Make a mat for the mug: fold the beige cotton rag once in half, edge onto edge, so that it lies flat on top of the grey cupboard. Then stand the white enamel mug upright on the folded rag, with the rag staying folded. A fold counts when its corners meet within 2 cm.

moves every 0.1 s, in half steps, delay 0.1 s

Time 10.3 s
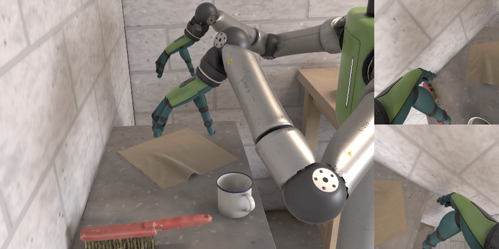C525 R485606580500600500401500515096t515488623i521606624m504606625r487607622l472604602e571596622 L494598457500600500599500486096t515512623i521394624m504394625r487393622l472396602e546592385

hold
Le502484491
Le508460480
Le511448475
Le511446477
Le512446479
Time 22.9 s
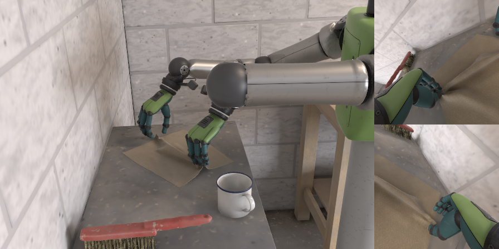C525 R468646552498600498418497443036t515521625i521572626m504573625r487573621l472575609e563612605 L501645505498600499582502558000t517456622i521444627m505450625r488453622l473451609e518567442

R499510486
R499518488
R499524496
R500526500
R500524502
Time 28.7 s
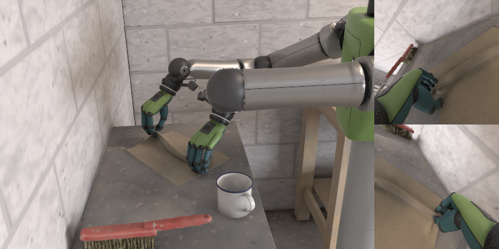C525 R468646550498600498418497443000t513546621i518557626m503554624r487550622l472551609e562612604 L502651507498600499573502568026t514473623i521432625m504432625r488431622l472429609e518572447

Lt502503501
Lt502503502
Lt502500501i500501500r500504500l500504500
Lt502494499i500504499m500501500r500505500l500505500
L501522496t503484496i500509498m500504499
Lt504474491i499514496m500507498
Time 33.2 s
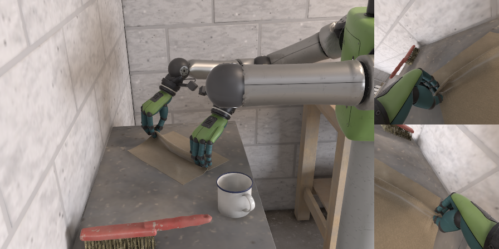C525 R468646550498600498418497443000t513546621i518557626m503554624r487550622l472551609e562612604 L504647507498600498573503568005t515463625i521444626m504442625r488442622l472441610e518569447

Lt500494500i500506500m500505500r500505500l500506500
Lt500494500i500507499m500505500r500505500l500506500
Lt500493499i500507498m500505500r500505500l501506499
Lm500505500r500505500
Lt501497499i500504499m500506500r500505500
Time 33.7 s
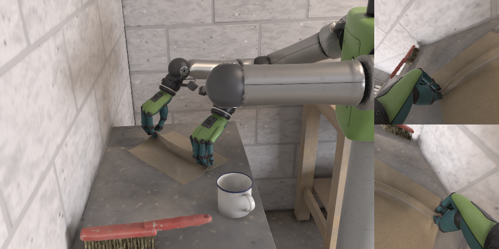C525 R468646550498600498418497443000t513546621i518557626m503554624r487550622l472551609e562612604 L504647507498600498573503568000t514460626i521447626m504448626r488450622l473450609e518569447

Lt501490497i500507498m500502499l500501500
Lt503477491i499514495m500505496
Lt504466485i498519492m501508495
Lt504463483i497520491m501509495
hold
Li498521491
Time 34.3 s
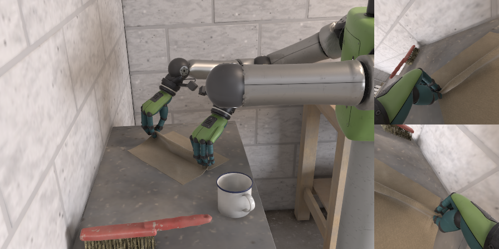C525 R468646550498600498418497443000t513546621i518557626m503554624r487550622l472551609e562612604 L504647507498600498573503568000t514459625i521447626m504449626r488453622l472451609e518569447

Lt505465483
hold
hold
R507486505 L504486501
R514470509 L507468505500504500500
R522458516 L514456509500506500500
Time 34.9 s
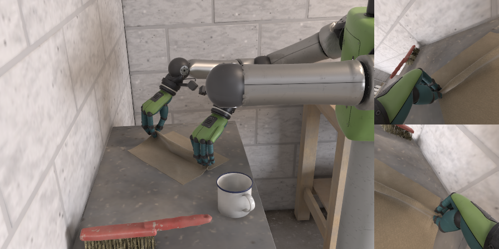C525 R469644551498600498418497443000t513546621i518557626m503554624r487550622l472551609e563611606 L504645508498600498573503568000t515459626i522448626m504449626r488453622l472451609e518568447

R529450522 L519448514500506500500
R537442527 L527438519500508500500e503462512
R541438530 L531434522500508500500e505454515
R544436531 L532434524498508500500e509438523
R542438532 L531438522498510498500e513432524
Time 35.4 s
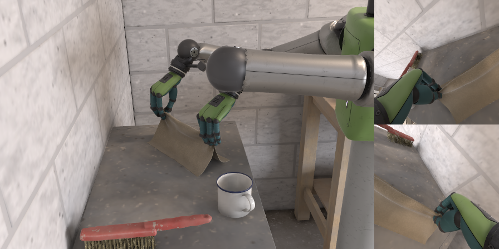C525 R480627559497600498418497443000t513546621i518557626m503554624r487550622l472551609e569606616 L512627513497600499578503562000t515459626i522448626m504449626r488453622l472451609e519556450

R535448527 L529446518500508498500e514438519
R527462519 L521458514500506500500e516446515
R517474513 L512472510e511464512
R512484508 L508484507e505482505
R505492505 L503492503
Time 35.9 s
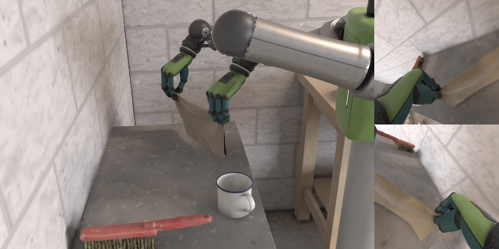C525 R486618563497600498418497443000t513546621i518557626m503554624r487549622l472551609e573602621 L517617517497600498581503558000t515459626i522448626m504449626r488453622l472451609e523544454

hold
hold
hold
hold
hold
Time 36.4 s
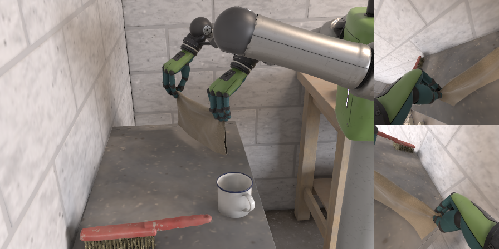C525 R487617564498600498418497443000t513546621i518557626m503554624r487549622l472551609e573601621 L517616517498600498581503558000t515459626i522448626m504449626r488453622l472451609e523543454

hold
hold
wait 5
R498500498
R492504493 L493504495
R485510489 L485510489
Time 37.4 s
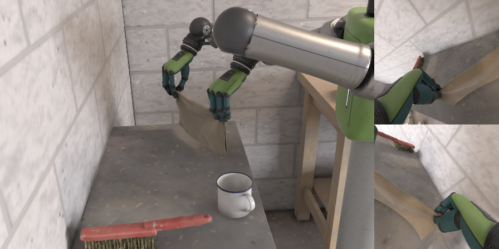C525 R486617563498600498418497443000t513546621i518557626m503554624r487549622l472551609e572602621 L517616516498600498581503558000t515459626i522448626m504449626r488453622l472451609e522544453

R473518481 L473520479
R462528474 L463528473
R456538469 L456536469
R452546467 L452546465
R452552467 L452550465500502500500
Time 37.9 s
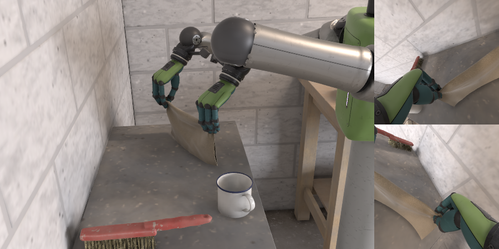C525 R476626556498600498418497443000t513546621i518557626m503554624r487549622l472551609e565605612 L506625509498600498581503558000t515459626i522448626m504449626r488453622l473451609e521549446

R454552467 L454552467
R454554467 L456554469e496524474
R454552467 L454552469e497522478
R454552467 L454552467e497526478
R454552469 L456550469
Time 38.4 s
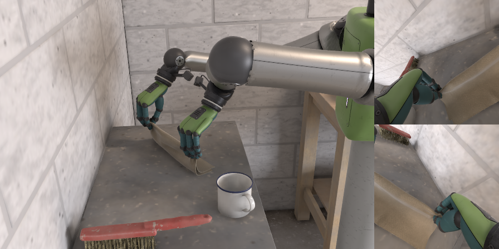C525 R463641547498600498418498442000t513546621i518557626m503554624r487550622l472551609e557608600 L493640500498600498582503557000t515459626i522448626m504449626r488453622l473451609e519556439

R459546472 L461546472
R468536476 L466536477
R478526482 L478526482
R486516491t505521490 L486516491t504466483
R493508497t504513494i502485494m501497498r500503500l500504501 Lt503475489i498514494m500504496r499496500l499496501
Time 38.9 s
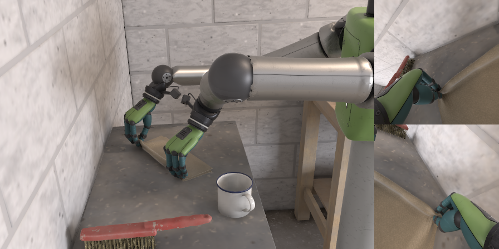C525 R455650541498600498418497442000t513546621i518557626m503554624r487549622l472551609e552610590 L485649494498600498582503558000t515459626i522448626m504449626r488453622l473451609e519562436

R498502498t503497500i503497497m501504500r500508500l499509501 Lt501495496i499500498m500495498r499489501l499492501
Rt502485503i503505499m501508501r500510500l500511500 Lt501509499i499490500m500489500r500486501l500486500
Rt501483503i501506499m501508501r500508500l500510500 L500500500t501513499i499487500m501489500r501491500l500489500
Rt501484503i501507500m500506501r500508500l501506499 Lt501515500i499489499m500491501r501492499l500494499
Rt500494501i500503500m500502500r500505500l501504500 Lt500507500i500496499m500497500r500496499l500496500
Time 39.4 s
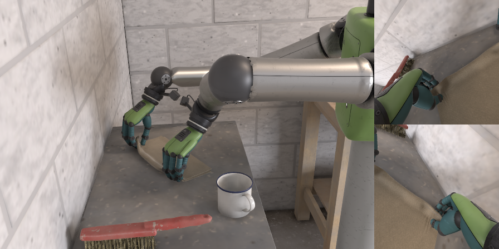C525 R455650541498600499418497442017t515531624i521563625m504563625r487561621l472564609e552610590 L485649494497600498582503558018t515469624i521436626m504437625r488439622l472437609e519562435

Rt500499500 Lt500501500i500501499
R498500498t500499500i500503501m500503500r500504500l500504500 L498500498t500501500i500499500m500498500r500496500l501494500
R490500492 L490500492
R481500486i500502500 L481500486
R478500484 L478500484
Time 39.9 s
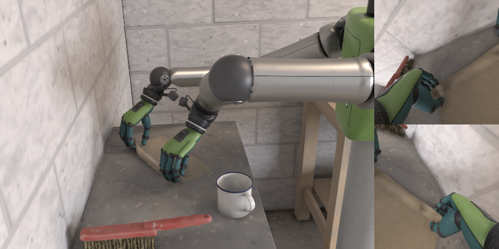C525 R452650540498600498418497443023t515528624i521566626m504566625r487567621l472568609e550609587 L483649493497600498582503558023t515472624i521434625m504434625r488433622l473431609e519562434

R481502486 L481502486
R485504489 L485504489
R490506492 L490508494
R495510497 L496510499e499500504
R498514500 L498512500
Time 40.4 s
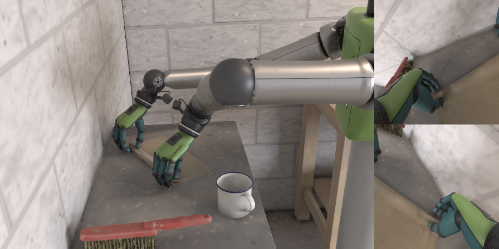C525 R449651537498600499418497442023t515528624i521566625m504567625r487567621l472569609e547607582 L480651490497600498582503557023t515472624i521434625m504434625r488433622l473431609e519563433

L500508500t500501501
hold
L500508498500500498500
hold
Lt501502501
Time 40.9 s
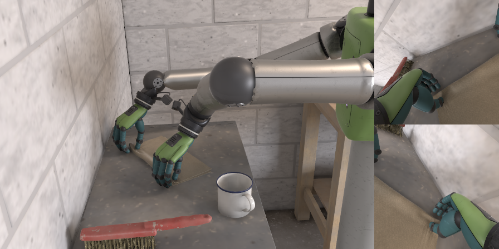C525 R449652537498600499418497442024t515527624i521566625m504567625r487567621l472569609e547607582 L479650490498600499582502557023t514472624i521434625m504434625r488433622l473431609e519563433

R500506500t499499500 L502508500
R500492500 L502494500
R500474502t499496500i500503500m500503500r500503500l500503500 L502476498t501505500i500497500m500497500r500497500l500498500
R503446503t500491500i500508500m500508500r500508500l500509500 L502452498t501510500i500492500m500492500r500492500l500492500
R510430506t500487500i500513500m500513500r500512500l500514500 L505434497t500513499i500487500m500487500r500488500l500487500e509458484
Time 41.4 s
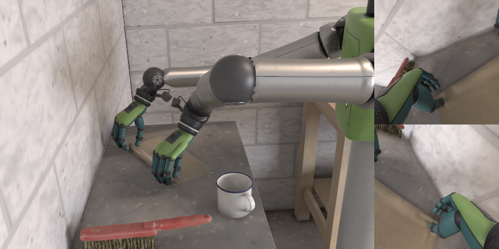C525 R449643537498600499418497442035t514522624i521571625m504572625r487572621l472574609e547605584 L480643490498600499582502557035t516479625i521429625m504429625r488428622l473426609e520560431

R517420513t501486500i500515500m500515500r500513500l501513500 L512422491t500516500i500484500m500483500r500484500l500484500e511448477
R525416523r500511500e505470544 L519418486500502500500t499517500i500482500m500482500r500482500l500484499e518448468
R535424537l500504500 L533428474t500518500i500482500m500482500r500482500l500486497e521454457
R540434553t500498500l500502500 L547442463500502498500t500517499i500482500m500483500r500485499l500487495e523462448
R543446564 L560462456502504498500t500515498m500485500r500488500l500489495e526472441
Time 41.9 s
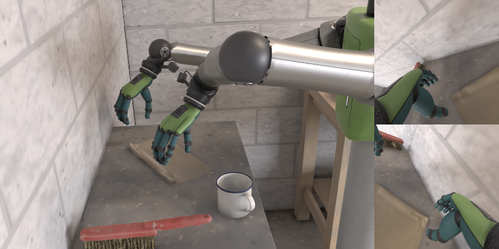C525 R458623548497600499418497443060t515510624i521584625m504584625r487585622l473586609e550599596 L489624483498600499583502556090t515505624i521399626m504401626r488402622l472402605e524547421

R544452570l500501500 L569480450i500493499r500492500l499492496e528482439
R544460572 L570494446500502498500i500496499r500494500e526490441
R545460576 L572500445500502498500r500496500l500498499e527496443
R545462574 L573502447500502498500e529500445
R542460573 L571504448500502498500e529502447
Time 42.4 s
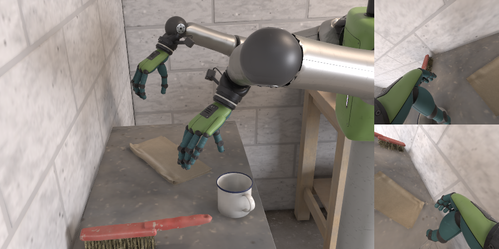C525 R469613566497600498418497443060t515509624i521584625m504585625r487585622l473587609e561597613 L507623470499600500584501554096t515512623i521394624m504394626r488393622l472396602e532544405

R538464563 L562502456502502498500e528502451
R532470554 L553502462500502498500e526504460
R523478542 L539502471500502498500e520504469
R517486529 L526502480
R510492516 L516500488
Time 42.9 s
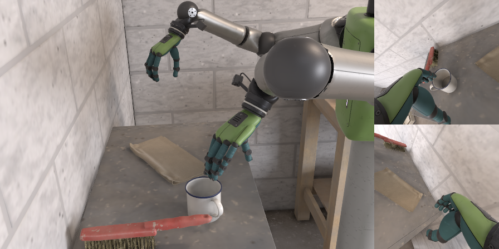C525 R477605580498600498418497443060t515509624i521584625m504585625r487585622l473587609e568594621 L520624460500600500585500552096t515512623i521394624m504394626r488393622l472396602e539545394

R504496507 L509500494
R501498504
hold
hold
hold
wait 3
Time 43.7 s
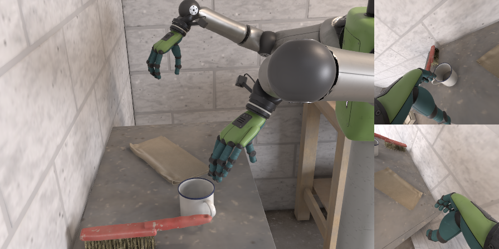C525 R478605581498600498418497443060t515509624i521584625m504585625r487585622l473587609e569594622 L521624460500600500585500552096t515512623i521394624m504394626r488393622l472396602e539546393

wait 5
L483500496
L463500492
L444500488
L431500484e510500488
L431498484
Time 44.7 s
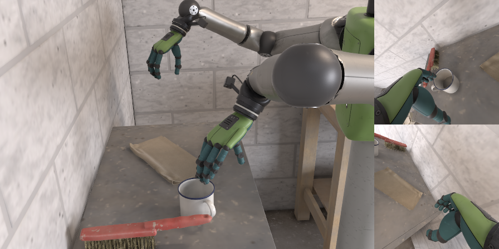C525 R478605581498600498418497443060t515509624i521584625m504585625r487585622l473587609e569594622 L508624457500600500585499552096t515512623i521394624m504394626r488393622l472396602e541546391

L440498486
L455500489
L468500493
L481498496
L491498498
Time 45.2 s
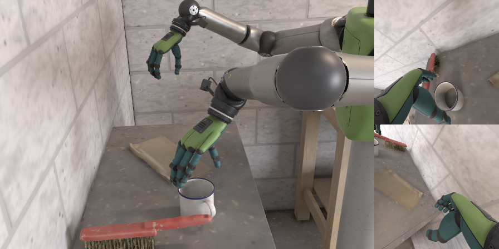C525 R478605581498600498418497443060t515509624i521584625m504585625r487585622l473587609e569594622 L498623455500600500585499552096t515512623i521394624m504394626r488393622l472396602e542547390

L498500498
hold
hold
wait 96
R496514489502500498500
R489530476
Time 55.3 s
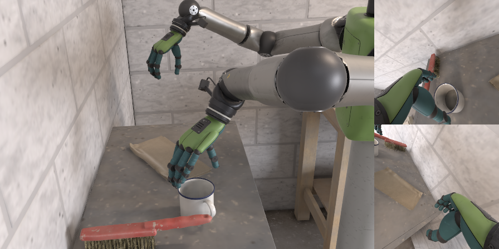C525 R477606580498600499418498443060t515509624i521584625m504585625r487585622l473587609e568594621 L498623454500600500585500552096t515512623i521394624m504394626r488393622l472396602e542547390

R483546461502500498500
R480554453503500497500
R476562448503500495500
R476566444503500495500
R476568444503500495500
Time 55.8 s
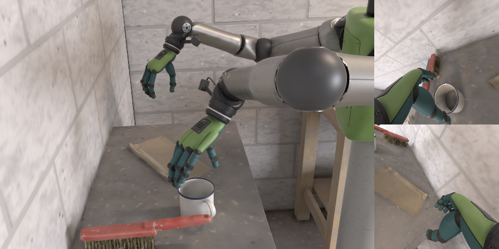C525 R472621567502600501418503443060t515509624i521584625m504585625r487585622l473587609e563600613 L498623454500600500585500552096t515512623i521394624m504394626r488393622l472396602e542547390

R476566444503500495500
R474566444503500495500
R474566448503500495500
R474566455503500497500
R476562464503500497500
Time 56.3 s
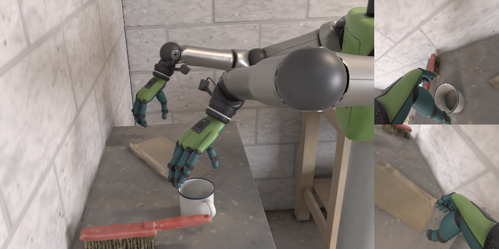C525 R465640553507600504419508443060t515509624i521584625m504585625r487585622l473587609e555605600 L498623454500600500585500552096t515512623i521394624m504394626r488393622l472396602e542547390

R478550476503500497500
R482538483
R481522486
R478510484
R476504485
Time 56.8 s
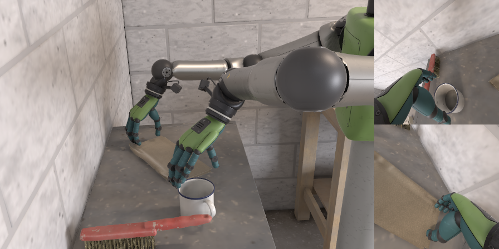C525 R459649547509599506419511443060t515509624i521584625m504585625r487585622l473587609e551607592 L498623454500600500585500552096t515512623i521394624m504394626r488393622l472396602e542547390

R481508488
R488514492
R495516497
R498512498
hold
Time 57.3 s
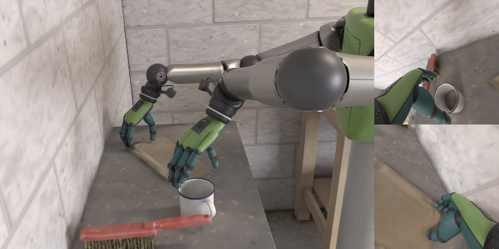C525 R456651545508600506419510443059t515509624i521583625m504583625r487585622l473587609e549606588 L498623454500600500585500552096t515512623i521394624m504394626r488393622l472396602e542547390

L498500500
R502506502
hold
Rm500503501
hold
R502502502i500501500 L500502500
R502486502m500503501 L500508500
R503462503500500500500m500503501 L500516500
R507438513498500502500m500501500e502478528 L498522500
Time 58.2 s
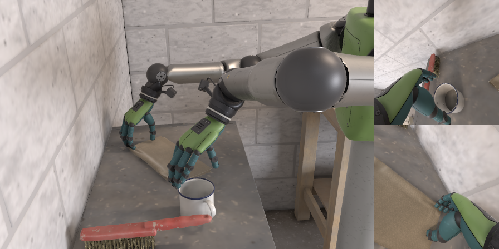C525 R456649546508600506419510443060t515509624i521584625m504586626r487585622l473587609e549605589 L498624454500600500585500552096t515512623i521394624m504394626r488393622l472396602e541548390

R516428527497500503500m500499499e511478543 L498526500
R528428545495500505500e523484558 L500526502
R540438561497500505500 L500526500
R543444568497500503500 L500526500
R544446570497500503500 L500526500
